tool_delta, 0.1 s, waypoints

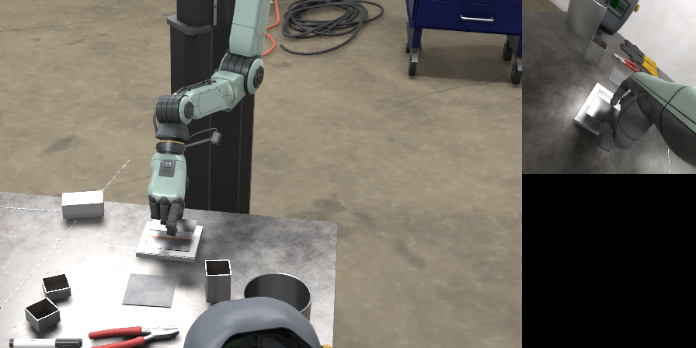R -145 1131 1614, 2 100 -2, -10 -1 -99, 27, tips 23 24 129, 23 87 131, 8 54 76, -14 51 67. Camera 1164, 2 52 85, 100 -4 0

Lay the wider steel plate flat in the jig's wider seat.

R496500513500499497485t500505498i501494498m500499500r500500500
